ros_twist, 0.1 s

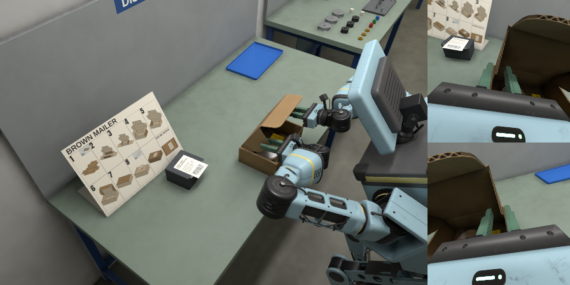R 556 -119 156, 97 1 -23, 1 -100 0, 26. L 552 112 159, 98 3 -22, 3 -100 -1, 26. Base. Camera 179 958 1102, 41 -56 -72, -82 -58 -2

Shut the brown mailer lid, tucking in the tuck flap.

right_twist: {linear: {x: -0.068, y: -0.005, z: 0.019}, angular: {x: -0.01, y: 0.28, z: 0.05}}
right_gripper: {position: 0.026}
left_twist: {linear: {x: -0.070, y: -0.003, z: 0.023}, angular: {x: 0.02, y: 0.31, z: -0.05}}
left_gripper: {position: 0.026}
cmd_vel: {linear: {x: 0.000, y: 0.000}, angular: {z: 0.00}}
